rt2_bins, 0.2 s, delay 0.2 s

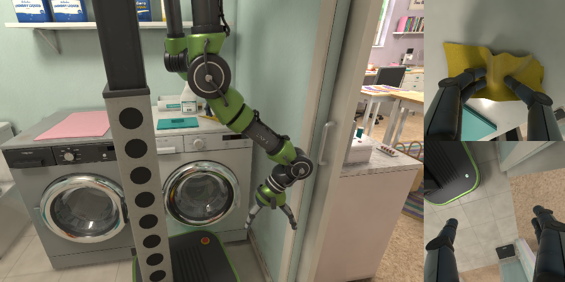R 253 -287 731, 7 -3 -100, 94 -34 8, 126, tips 0 -75 146, 12 74 147, -12 74 147. L 322 454 871, 0 1 -100, 53 -85 -1, 29, tips 0 25 146, 12 -22 147, -12 -20 147. Base. Camera -101 -761 1282, 29 87 -41, 95 -33 -2

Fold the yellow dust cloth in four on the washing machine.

0 128 128 128 128 128 128 0 128 128 128 128 128 128 128 128 128 128 128 128 128 128 128 225 128 127 128 128 129 128 128 130 128 128 128 128
